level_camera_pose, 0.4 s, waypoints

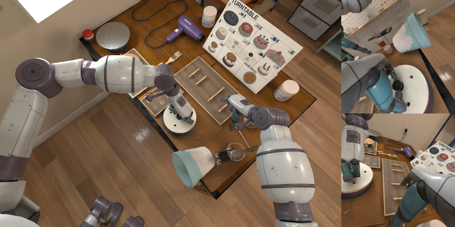R 251 827 298, -17 99 -4, -21 0 98, 85, tips 21 -14 152, 21 130 153, 9 54 93. L 37 881 304, -2 100 0, -78 -2 63, 23, tips 25 -28 133, 25 -89 135, 9 -54 92. Base. Camera 1695, -1 94 34, 100 1 0
R563707324483599496479500598085t500500500i500500500m500500500 L509720326498600500422498563023t500500500i500500500m500500500 B500500500

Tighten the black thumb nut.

Rt500500501 L509720326500600500401500514023t500501500
